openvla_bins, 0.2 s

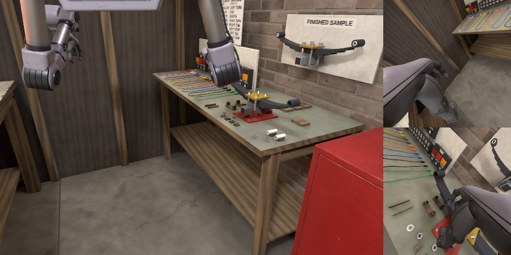R 193 -215 1287, 1 91 42, 65 -32 69, 32, tips 16 14 112, 24 79 112, 5 43 74, -11 40 66, -27 38 60. L -536 -307 1186, 0 91 42, 7 41 -91, 38, tips 15 -10 115, 24 -82 117, 5 -43 74, -11 -40 66, -27 -38 59. Base. Camera 1353, -1 -91 -41

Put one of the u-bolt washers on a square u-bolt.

110 131 134 128 116 121 52 128 133 128 127 122 128 128 128 128 128 128 128 128 128 128 128 128 128 128 128 128 100 128 128 128 128 128 128 128 128 128 128 128 128 128 128 128 128 128 128
